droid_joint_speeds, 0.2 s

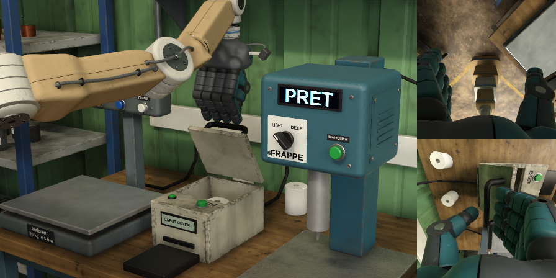R joints 62 66 37 -143 115 12, 522 -706 1170, 1 -1 -100, -71 70 -1, 30, tips 0 -30 181, 43 26 183, 14 26 183, -14 26 183, -43 26 183. L joints 99 0 25 21 -116 118, 660 -25 1230, 0 0 -100, 0 -100 0, 156, tips 0 97 180, 43 -93 183, 14 -93 183, -14 -93 183, -43 -93 183. Torso joints 571. Camera -1014 -406 1504, 96 -15 -25, -16 -99 -2

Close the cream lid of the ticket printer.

[-0.17, 0.01, 0.14, 0.14, -0.03, 0.08, 0.81, 0.000, 0.000, 0.000, 0.000, 0.000, 0.000, 0.000, 0.000, 0.000, 0.000, 0.000, 0.000, 0.000, 0.000, 0.000, 0.00, 0.00, 0.01, 0.00, 0.00, 0.00, 0.00, 0.000, 0.000, 0.000, 0.000, 0.000, 0.000, 0.000, 0.000, 0.000, 0.000, 0.000, 0.000, 0.000, 0.000, 0.000, 0.000]
